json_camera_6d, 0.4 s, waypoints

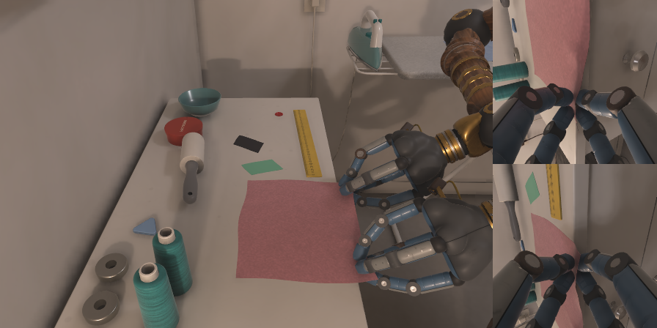R 209 50 771, -83 42 37, 35 90 -26, 8, tips 0 -14 179, 14 0 179, 0 14 179, -14 0 179. L 196 160 613, -83 42 37, 44 8 89, 10, tips 0 14 179, 16 0 179, 0 -15 179, -14 0 180. Camera 504, -3 -82 -58
{"right": {"position": [0.209, 0.050, 0.771], "rotation": [0.445, 0.084, 0.892, 0.346, 0.902, -0.258], "gripper": 0.008, "thumb": [0.000, -0.014, 0.179], "index": [0.014, 0.000, 0.179], "middle": [0.000, 0.014, 0.179], "ring": [-0.014, 0.000, 0.179]}, "left": {"position": [0.196, 0.160, 0.613], "rotation": [-0.345, -0.904, 0.254, 0.439, 0.084, 0.895], "gripper": 0.010, "thumb": [0.000, 0.014, 0.179], "index": [0.016, 0.000, 0.179], "middle": [0.000, -0.015, 0.179], "ring": [-0.014, 0.000, 0.180]}}

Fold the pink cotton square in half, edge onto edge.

{"right": {"position": [0.202, 0.034, 0.760], "rotation": [0.488, 0.059, 0.871, 0.388, 0.879, -0.278], "gripper": 0.000, "thumb": [0.000, -0.005, 0.178], "index": [0.006, 0.000, 0.179], "middle": [0.000, 0.005, 0.180], "ring": [-0.004, 0.000, 0.180]}, "left": {"position": [0.188, 0.144, 0.604], "rotation": [-0.391, -0.877, 0.279, 0.486, 0.060, 0.872], "gripper": 0.000, "thumb": [0.000, 0.007, 0.178], "index": [0.008, 0.000, 0.179], "middle": [0.000, -0.006, 0.179], "ring": [-0.004, 0.000, 0.180]}}
